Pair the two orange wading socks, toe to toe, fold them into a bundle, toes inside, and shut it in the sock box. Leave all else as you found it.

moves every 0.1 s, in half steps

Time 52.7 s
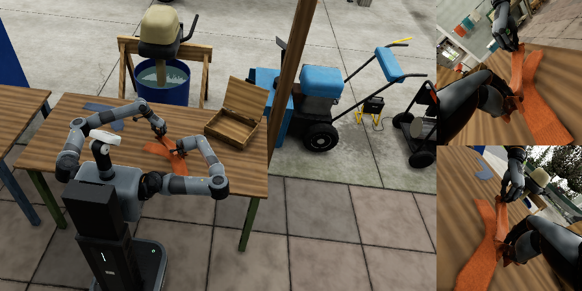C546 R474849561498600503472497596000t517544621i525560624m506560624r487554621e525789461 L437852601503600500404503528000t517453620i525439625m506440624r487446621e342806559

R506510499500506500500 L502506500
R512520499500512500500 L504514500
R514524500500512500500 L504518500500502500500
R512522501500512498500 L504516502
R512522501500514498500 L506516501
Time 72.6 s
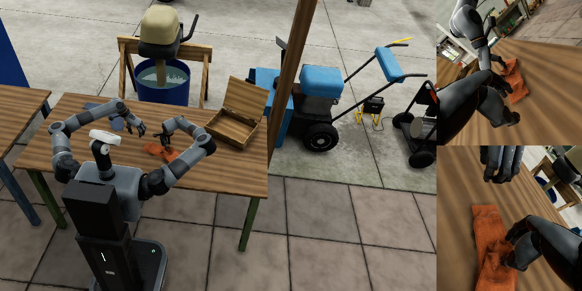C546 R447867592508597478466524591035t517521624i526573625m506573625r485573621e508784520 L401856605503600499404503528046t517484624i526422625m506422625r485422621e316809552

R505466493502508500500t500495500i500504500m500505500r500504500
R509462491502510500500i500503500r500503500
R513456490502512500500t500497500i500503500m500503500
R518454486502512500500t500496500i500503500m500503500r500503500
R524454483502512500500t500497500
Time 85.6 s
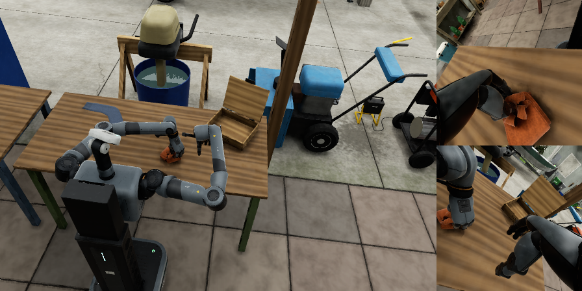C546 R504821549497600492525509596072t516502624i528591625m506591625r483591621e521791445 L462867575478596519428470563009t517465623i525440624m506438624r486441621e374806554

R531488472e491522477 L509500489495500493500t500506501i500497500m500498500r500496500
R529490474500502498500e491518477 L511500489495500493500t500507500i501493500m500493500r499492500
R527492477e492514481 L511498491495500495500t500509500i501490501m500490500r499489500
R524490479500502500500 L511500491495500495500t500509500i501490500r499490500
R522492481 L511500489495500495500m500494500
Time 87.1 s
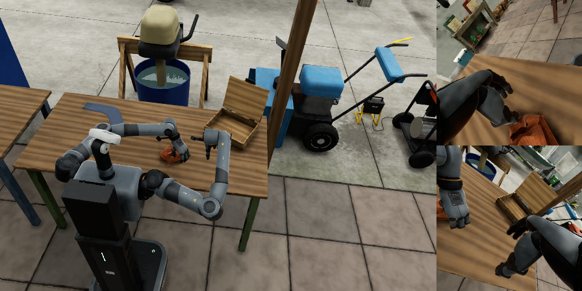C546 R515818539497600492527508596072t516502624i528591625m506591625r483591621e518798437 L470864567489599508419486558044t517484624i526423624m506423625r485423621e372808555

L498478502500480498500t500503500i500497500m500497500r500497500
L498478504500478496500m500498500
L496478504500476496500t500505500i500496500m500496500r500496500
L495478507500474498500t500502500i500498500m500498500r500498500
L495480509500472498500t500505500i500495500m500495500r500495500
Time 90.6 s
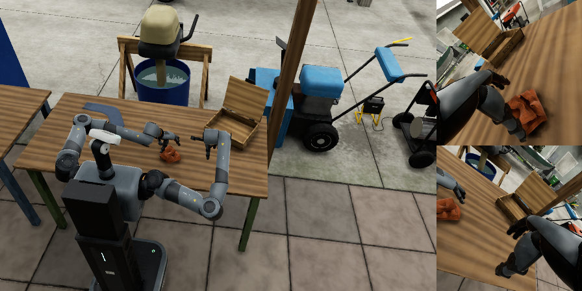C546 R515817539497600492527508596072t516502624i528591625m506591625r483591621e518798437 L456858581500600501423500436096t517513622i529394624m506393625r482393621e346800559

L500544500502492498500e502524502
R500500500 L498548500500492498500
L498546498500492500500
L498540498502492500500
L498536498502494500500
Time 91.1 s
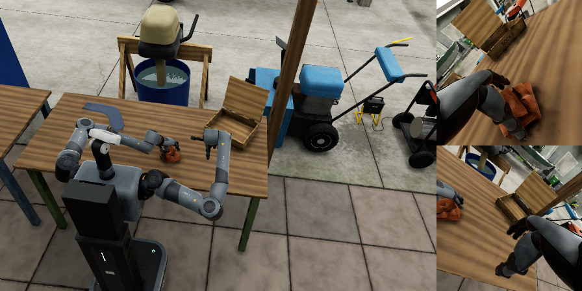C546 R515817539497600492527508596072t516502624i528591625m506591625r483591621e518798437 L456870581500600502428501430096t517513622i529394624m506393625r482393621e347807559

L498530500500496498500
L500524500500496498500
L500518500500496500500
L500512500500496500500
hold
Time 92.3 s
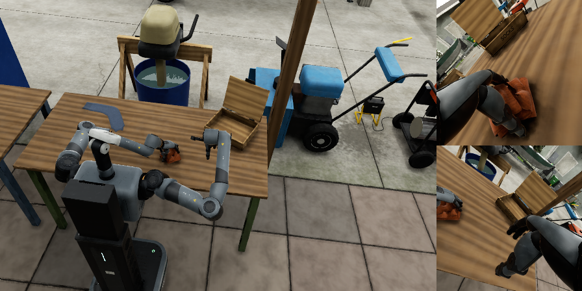C546 R515817539497600492527508596072t516502624i528591625m506591625r483591621e518798437 L456876581501600501431502428093t517505624i529397624m506395625r482398621e348812559

Lt500486502i500508502m500505500r500503500
Lt500490501m500505500r500504500
Lt500493500i500504501
Lt500495500i500503501m500503501r500503500
Lt500495499i500503500m500502500
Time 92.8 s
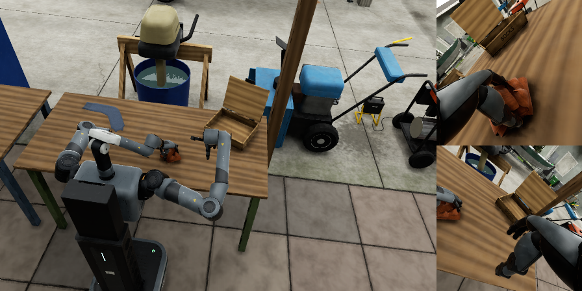C546 R515817539497600492527508596072t516502624i528591625m506591625r483591621e518798437 L456876581501600501431502428073t517493625i528405627m506401625r483403621e348812559

Lm500502500r500502500
Li500502500m500502500r500502500
Lt500495500i500504500m500504500r500504500
Lt500494500m500504500r500504500
Li500504499r500504500
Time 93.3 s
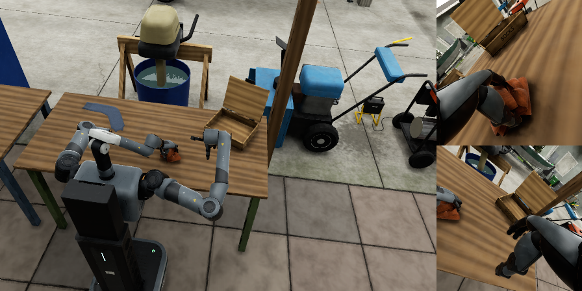C546 R515817539497600492527508596072t516502624i528591625m506591625r483591621e518798437 L456876581501600501431502428063t517488625i527410627m506406625r483408621e348812559

Lt501494499i500503499m500503500r500503500
Li500503499m500503500r500503500
Lt501493499i500505500m500505500r500505500
Lt500492498i500507499m500507499r501507500
Lt500492498i500507499m500507499r501507500
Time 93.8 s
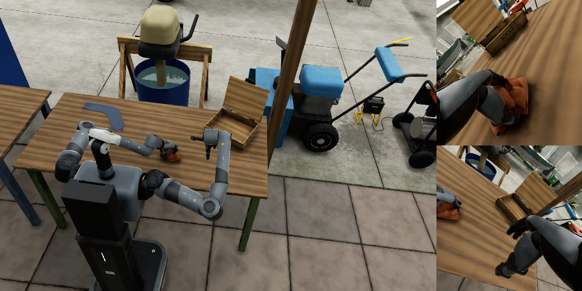C546 R515817539497600492527508596072t516502624i528591625m506591625r483591621e518798437 L456876581501600501431502428048t517480623i527418625m506413624r484415621e348812559

Lt500492499i500507499m500508500r501507500
Lt500493499i499507499m500508500r501508500
Lt500493499i500506499r501507500
Lt500493499i500506500m500506500r501507500
Lt500494499i500505500m500505500r500506500
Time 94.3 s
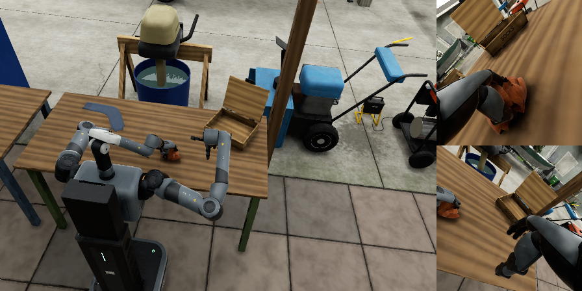C546 R515817539497600492527508596072t516502624i528591625m506591625r483591621e518798437 L456876581501600502431502428029t518470622i526427624m506423624r485425621e348812559

Lt500495499i500505499m500505499
Lt500497500i500504500m500504500r500505500
Lt500500501i500501500
Lt499502501r500504500
Lt499502501r500504500
Lt499502501m500501500
Lt500502500
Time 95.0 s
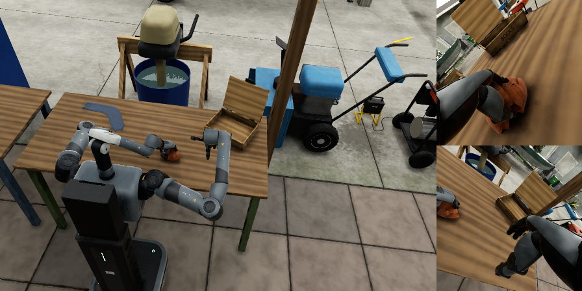C546 R515817539497600492527508596072t516502624i528591625m506591625r483591621e518798437 L456876581501600502431502428027t517472623i526430624m506428624r486432622e348812559

Lt500501500i500499501
Lt500501500
hold
Lt500502500m500501500r500500499
L500498500t500503500r500498499
L498492500t499503500m500502500r500497500
L498484502t499503500i500501500m500501500r500497500
L500476504e500480502
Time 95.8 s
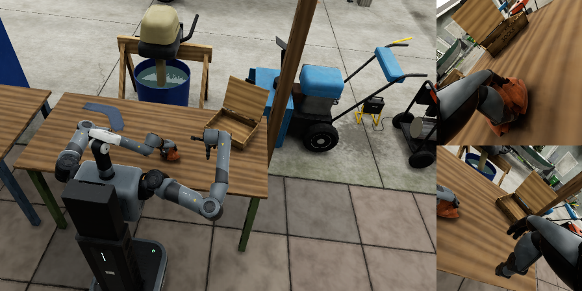C546 R515817539497600492527508596072t516502624i528591625m506591625r483591621e518798437 L456874581501600501431502428031t517477623i526429625m506429624r485429621e347811559

L503472508
L503470510
L502468516t500499500
L502472520r500501500
L505474526
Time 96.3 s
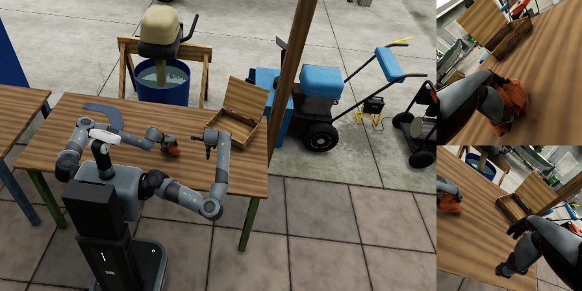C546 R515817539497600492527508596072t516502624i528591625m506591625r483591621e518798437 L456866585501600501431502428031t517477623i526430625m506429624r485429621e348806559

L509476529
L510480533
L510484535
L510488535
L508492533e516490500
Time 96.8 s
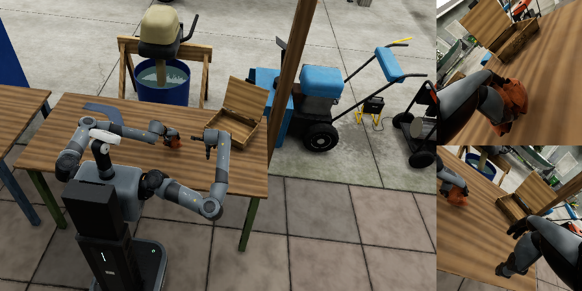C546 R515817539497600492527508596072t516502624i528591625m506591625r483591621e518798437 L459862595501600501431502428031t517477623i526430625m506429624r485429621e352804559

Re500498500 L505496530
L505498526
L504500520
L504496514
L503498508
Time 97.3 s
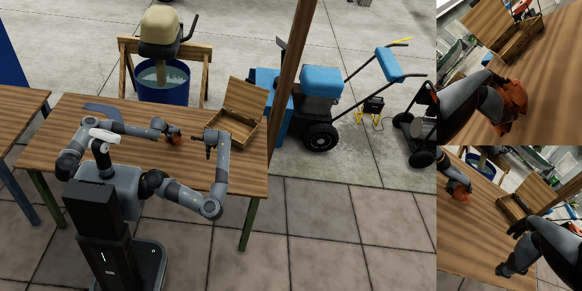C546 R515817539497600492527508596072t516502624i528591625m506591625r483591621e518798437 L461861600501600501431502428031t517477623i526430625m506429624r485429621e355803559

L500500504
hold
hold
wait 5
L500496500t500497500i500503500m500503500r500503500
L500492500t500496500m500501500r501506500
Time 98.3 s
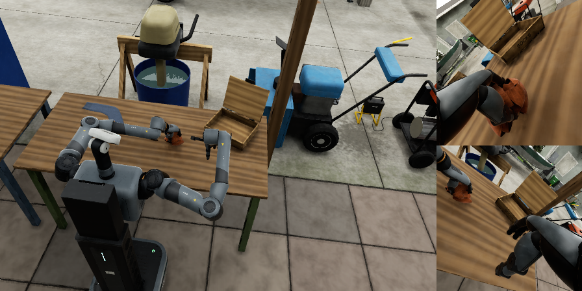C546 R515817539497600492527508596072t516502624i528591625m506591625r483591621e518798437 L461861601501600501431502428029t517476623i526431625m506430624r485431621e355803559

L500490498t501491499i500506499m500502500
L500492498t501487497i499508498m500504499r500505500
Lt501488497r500504500
Li500505499m500504499
Lt500495499m500503500r500503500
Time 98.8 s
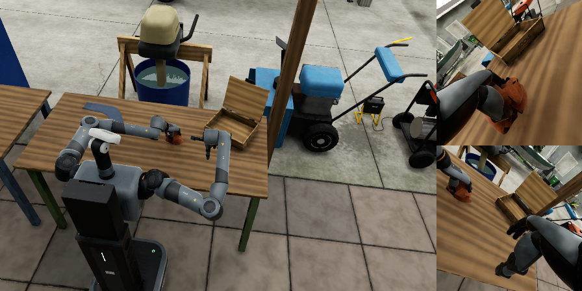C546 R515817539497600492527508596072t516502624i528591625m506591625r483591621e518798437 L461859600501600501431502428009t518463621i525439623m506435623r486437621e355802559

Li500503500
Lm500502500r500503500
Lt500498500r500503500
Lt500500501i500501500r500503500
Re500500500 Lt500503501i500500501e500496498
R500494500e500494500 L500494500r500503499e500492500
R500484500e500484502 L500482500t500502501m500500501e500484500
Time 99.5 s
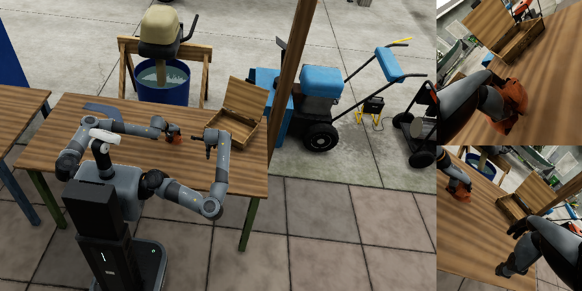C546 R515816539497600492527508596072t516502624i528591625m506591625r483591621e518797437 L461858601501600501431502428012t518466622i525440625m506437624r486442621e355802559

R500470500500502500500e500468500 L500470500e500470500
R500460498e500458500 L498460500t499501501e500460500
R500450498e500452502 L500448500m500501500r500502500e500452500
R498444498e502452504 L500442500t500499500e500450500
R498446500e502452504 L500446500m500502500r500502500e500450500
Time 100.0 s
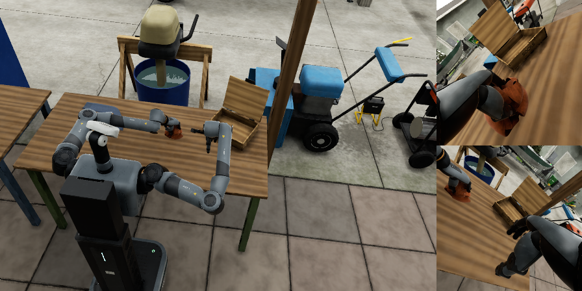C546 R515803539497600492528508596072t516502624i528591625m506591625r483591621e518786438 L461845601501600502431502428013t517468624i525440625m506438624r487443621e355790559

R500454500e500454500 L498456500e500454500
R500456500e500456500 L500458500e500456500
R500458500e500456500 L500458498i500501500e500458500
R500458500e500456500 L500456498r500501500e500458500
R500454498e500454500 L500454500e500454500
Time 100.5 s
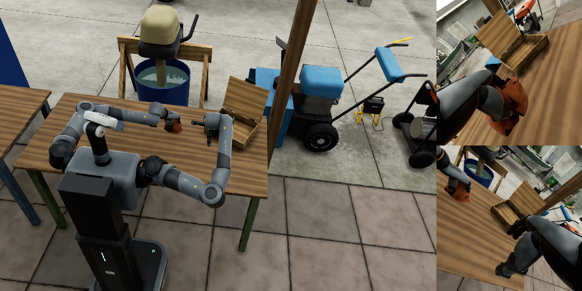C546 R515791539497600492528509596072t516502624i528591625m506591625r483591621e518773438 L461833600501600501431502428012t517468624i525440625m506439625r487444621e355778559

R500454498e500456500 L498454500r500502500e500454500
R500456500e500456500 L500456500e500456500
R498458500e500456500 L500458500e500458500
R498468500e498458498 L500468500e500462500
R500480500e498470496 L500480500e500472500
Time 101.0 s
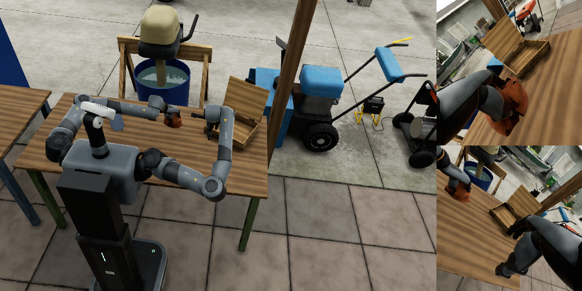C546 R515781539497600492528509596072t516502624i528591625m506591625r483591621e518761438 L461823601501600501431502428012t517468624i525440625m506439625r487445621e355766559

hold
hold
L500498500
hold
hold
hold
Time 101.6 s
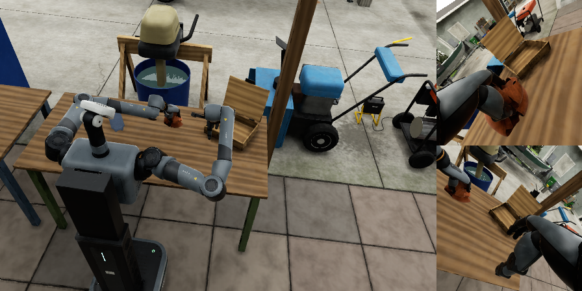C546 R515780539497600492528509596072t516502624i528591625m506591625r483591621e518760437 L461822600501600501431502428012t517468624i525440625m506439625r487445621e355764559

hold
L498500500
hold
R500498498 L498500500 B500500499
L498498500 B500500497
R502500496 L496498500 B500500496
R504500496 B500500495
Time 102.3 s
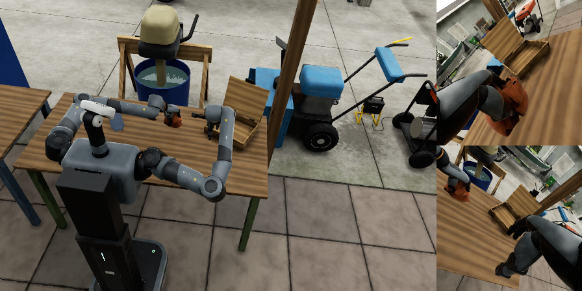C546 R516780538497600492528509595072t516502624i528591625m506591625r483591621e517760436 L461822600501600501431502428012t517468624i525440625m506439625r487445621e355764559

R504500496 L494500503500498500500 B500500494
R504498496500502500500 L492500503 B500500493
R502498496 L490500503500498500500 B500500493
L486498504 B500500493
R500500498 L485498506500498500500 B500500492
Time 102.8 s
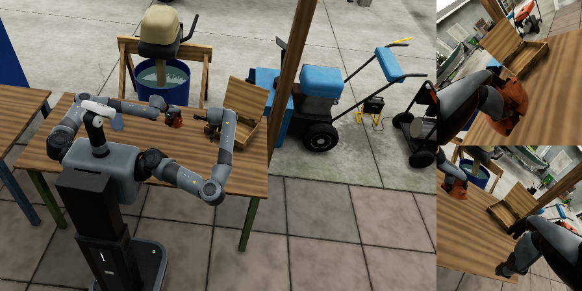C546 R519780534497600492532509594072t516502624i528591625m506591625r483591621e516761433 L462822600501600501430502429012t517468624i525440625m506439625r487445621e355764561

R502500498 L485498508500496500500 B500500490
R502500496 L485500508500496500500 B500500489
R504500496500502500500 L483500508500496502500 B500500489
R502498496 L479500508500496502500 B500500488
R502498496 L477498509500496500500 B500500487
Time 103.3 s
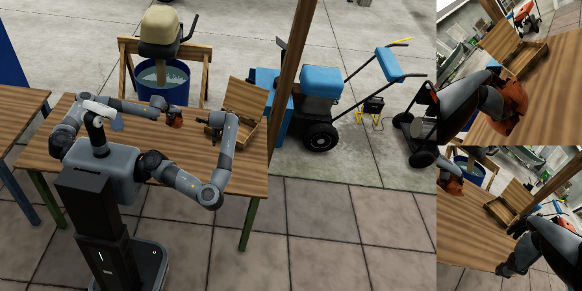C546 R523780528496600492537509593072t516502624i528591625m506591625r483591621e515761427 L463822599501600502429502429012t517468624i525440625m506439625r487445621e356764563

L475498509500494500500 B500500487
R500500498 L473500511500494500500 B500500486
R502500498 L473500511500496500500 B500500485
R502500496 L473500513500494500500 B500500484
R502500496500502500500 L471500511500494500500 B500500484
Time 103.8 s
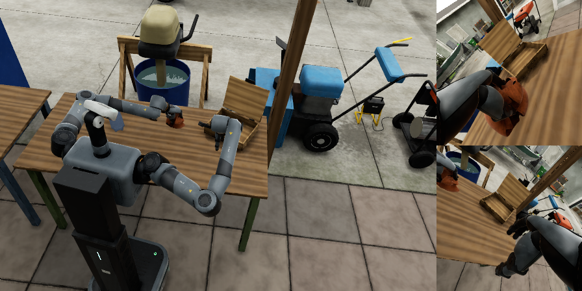C546 R527780520496600492542509590072t516502624i528591625m506591625r483591621e512761420 L464822599501600502429502429012t517468624i525440625m506439625r487445621e356765566

L467500514500494500500e474494501 B500500483
R500498498 L467498514500494500500e472490501 B500500483
R500500496e500506500 L466500516500494500500 B500500482
R502500496 L465500514500492500500 B500500481
R502500496 L465500514500492500500 B500500480
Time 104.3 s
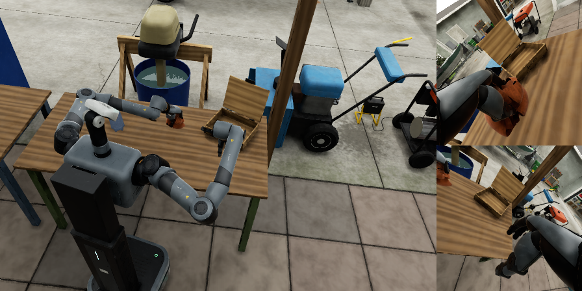C546 R531780510495600493549508587072t516502624i528591625m506591625r483591621e509762412 L465822599502600502429502430012t517468624i525440625m506439625r487445621e356764569

L464498516500492502500 B500500480
R500500498 L462500517500492502500 B500500480
R500498498500502500500 L460500519500492500500 B500500479
R500500498 L458500519500492500500e464492498 B500500478
R500500498 L458500519498492500500e466490498 B500500478
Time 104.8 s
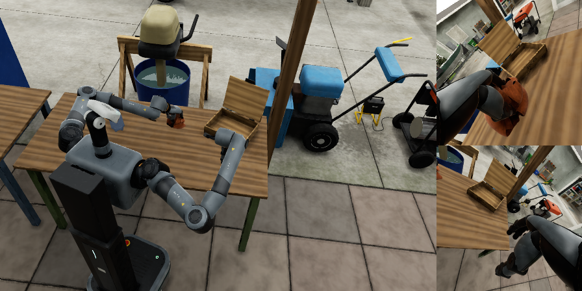C546 R535780498495600493556509582072t516502624i528591625m506591625r483591621e505763403 L465822599501600502429502430012t517468624i525440625m506439625r487445621e356763572

R502498498 L460498517498492500500e466494498 B500500478
L458498519500492500500e464496498 B500500478
R500500498 L454500519500492500500e463496496 B500500477
R498500498e498498498 L454500519500490500500 B500500477
R500498498 L454500519500490502500 B500500476
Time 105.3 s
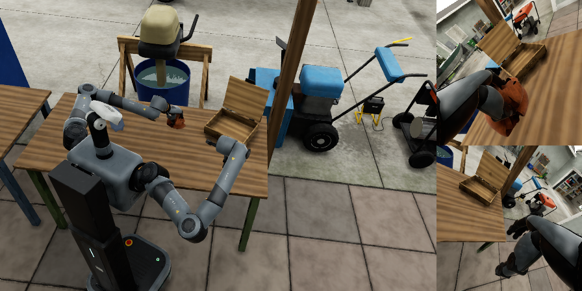C546 R538780486494600494563509577072t516502624i528591625m506591625r483591621e500763394 L465822598501600502429502430012t517468624i525440625m506439625r487445621e356761575

L456498521500492502500 B500500476
R500502496 L454504519500490500500 B500500475
L452498522500490500500 B500500476
L450498522500490500500 B500500476
L450500522500490500500 B500500476
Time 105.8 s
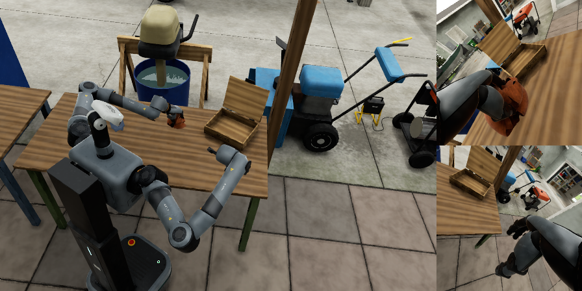C546 R540780472494600494570509571072t516502624i528591625m506591625r483591621e492762385 L466822598501600502429502430012t517468624i525440625m506439625r487445621e356760578

L450500522500490500500 B500500475
R500500498 L452498522500490500500 B500500475
L452500522500490502500 B500500475
L450500522500490502500 B500500475
R500500500500502500500 L450500522500490500500 B500500475
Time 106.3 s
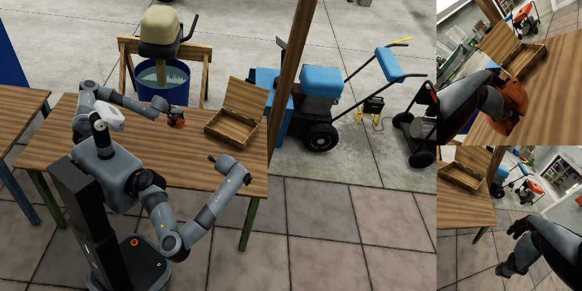C546 R541780458493600495577509563072t516502624i528591625m506591625r483591621e485763376 L466822598501600502428502430012t517468624i525440625m506439625r487445621e357759580

L450500522498490500500 B500500475
L450500522498490500500 B500500475
L452500522500490500500 B500500476
R500500502 L450500522500490502500 B500500476
L450500522500490502500 B500500476
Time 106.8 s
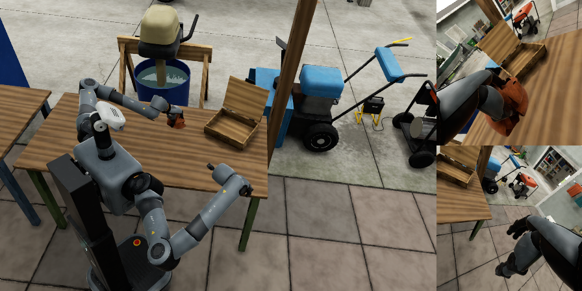C546 R540780445492600496583509555072t516502624i528591625m506591625r483591621e477762368 L465822598501600502429502430012t517468624i525440625m506439625r487445621e357757582

L452500522500490500500 B500500476
L452500522500490500500 B500500476
L454498521500492500500 B500500476
L454498519500492500500 B500500477
R500498502500498500500 L452500520500490500500 B500500477
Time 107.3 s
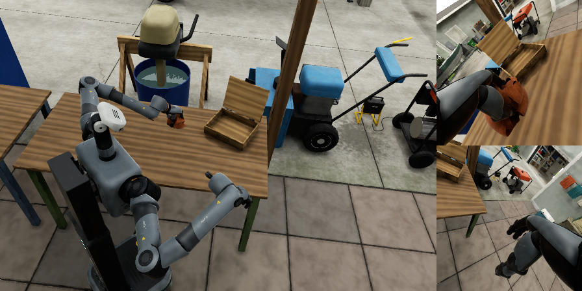C546 R539780432492600497588509548072t516502624i528591625m506591625r483591621e468762361 L465822598501600502428502430012t517468624i525440625m506439625r487445621e357755582

L452500522500490500500 B500500478
R500500502 L454500521500490502500 B500500478
R500500502 L456500519500490502500 B500500479
L456500519500492500500 B500500479
L456500519500492500500 B500500479
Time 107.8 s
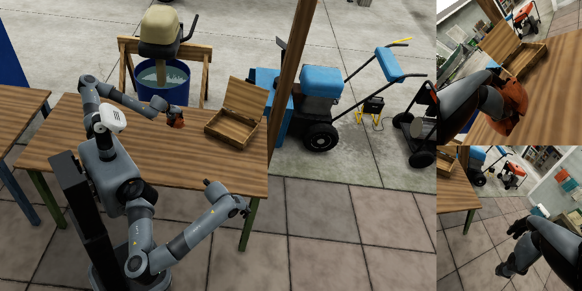C546 R536780421492600497591509541072t516502624i528591625m506591625r483591621e460762356 L464822599501600502429502430012t517468624i525440625m506439625r487445621e357752581

R500500502 L458500517500492500500 B500500479
L460500517500492500500 B500500480
R500500502 L460500519500492500500 B500500481
R500500504 L462500519500492500500 B500500482
R500500504500498500500 L462500517500492502500 B500500483
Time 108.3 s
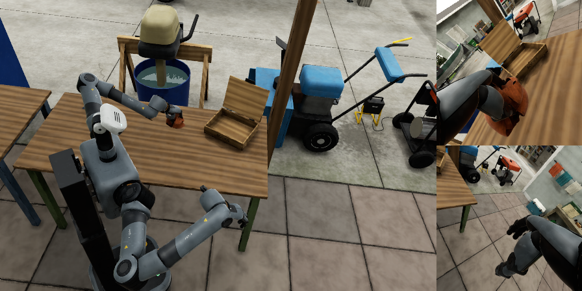C546 R533780412492600498594509534072t516502624i528591625m506591625r483591621e453762351 L464822599501600502429502430012t517468624i525440625m506439625r487445621e358748579

R500500502 L462500517498492502500 B500500483
R500500502 L466500516498492500500 B500500483
L467500514500492500500 B500500484
R500500502 L467500514500494500500 B500500485
R502500504 L467500514500494500500 B500500486
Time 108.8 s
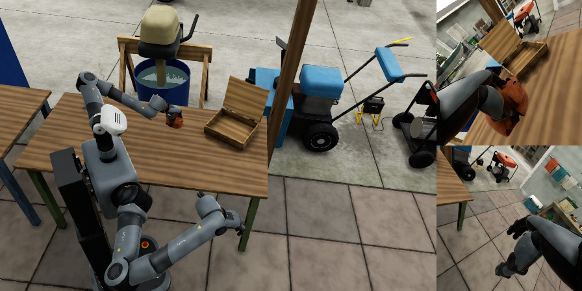C546 R531780404492600498595509529072t516502624i528591625m506591625r483591621e447761348 L463822599501600501430502429012t517468624i525440625m506439625r487445621e359745577

L469500514500494500500e476496483 B500500486
R500500502 L471500513500494500500 B500500487
R500498504500498500500 L473498511500494500500 B500500488
L473500511500494502500 B500500489
R502500504 L475500511500496500500 B500500490
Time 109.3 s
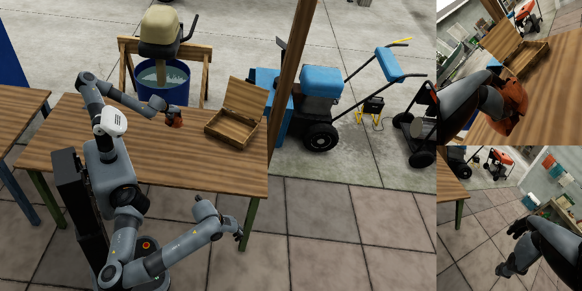C546 R528780399491600499596509525072t516502624i528591625m506591625r483591621e442761346 L462822600501600502430502428012t517468624i525440625m506439625r487445621e359743574

L477500511500496500500 B500500490
R500500502 L479500508500496500500 B500500491
R500500502 L481500508500496500500 B500500492
R502500504500498500500 L483498508500496500500 B500500493
R502500504 L485500506500496500500 B500500494
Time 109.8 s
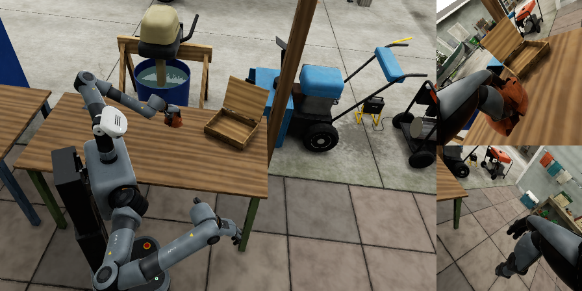C546 R527780396491600499597509523072t516502624i528591625m506591625r483591621e439761345 L461822600501600502431502428012t517468624i525440625m506439625r487445621e359741572

R502500504 L485500506 B500500495
R500500504 L487500506500498500500 B500500496
R500500504 L489500505 B500500496
R500500504 L492500503500498500500
R502500504500498500500 L494500503 B500500498
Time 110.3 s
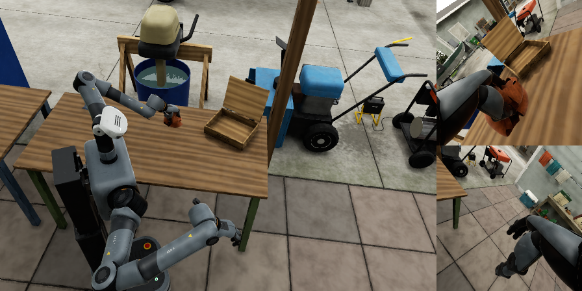C546 R526780395491600499597509522072t516502624i528591625m506591625r483591621e438760344 L460822601501600502431502428012t517468624i525440625m506439625r487445621e359740571

R502500504 L494500503
R502500504 L494500503500498500500
R500500504 L496500500
R500500502
hold
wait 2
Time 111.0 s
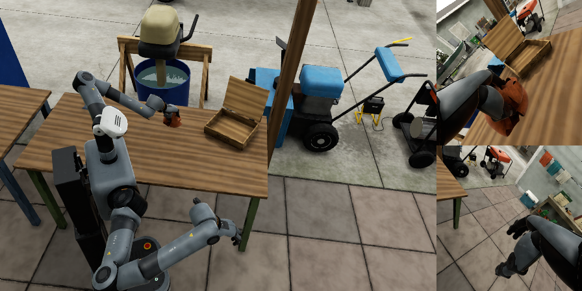C546 R527780396491600499597509522072t516502624i528591625m506591625r483591621e439760344 L459822601501600502432502427012t517468624i525440625m506439625r487445621e358740570

hold
B502500500
B504500500
B505500500
B506500500
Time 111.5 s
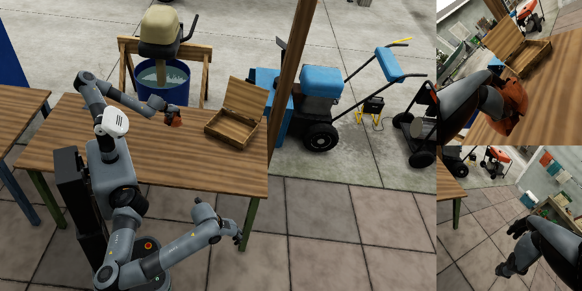C546 R528780396491600499597509522072t516502624i528591625m506591625r483591621e440760345 L461822602501600502432502427012t517468624i525440625m506439625r487445621e359740571

B507500500
B508500500
B508500500
B509500500
B509500500
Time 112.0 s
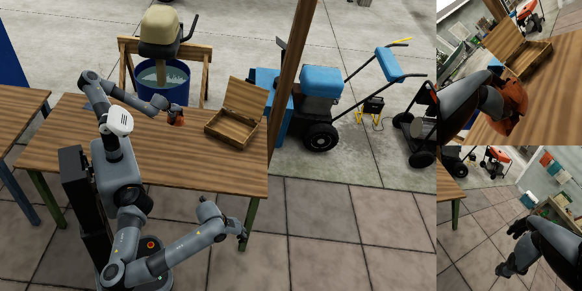C546 R532780398491600499597509522072t516502624i528591625m506591625r483591621e444760346 L465822603501600502432502427012t517468624i525440625m506439625r487445621e363740572

B510500500
B510500500
B511500500
B510500500
B510500500
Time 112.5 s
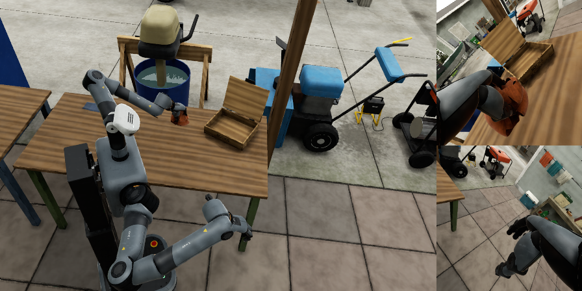C546 R538780400491600499597509522072t516502624i528591625m506591625r483591621e449760348 L471822606501600502432502427012t517468624i525440625m506439625r487445621e369740575

B510500500
B509500500
B508500500
B507500500
B506500500
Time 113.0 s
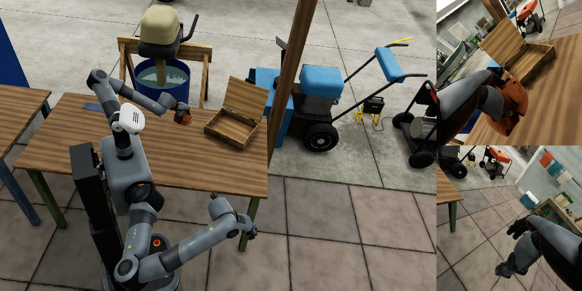C546 R542780402491600499597509522072t516502624i528591625m506591625r483591621e454760350 L475822607501600502432502427012t517468624i525440625m506439625r487445621e373740576

B505500500
B504500500
B503500500
hold
hold
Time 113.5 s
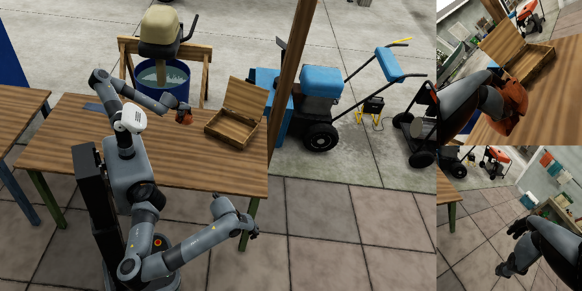C546 R544780403491600499597509522072t516502624i528591625m506591625r483591621e455760351 L476822608501600502432502427012t517468624i525440625m506439625r487445621e375740577

B501500500
B503500500
B504500500
B505500500
B506500500
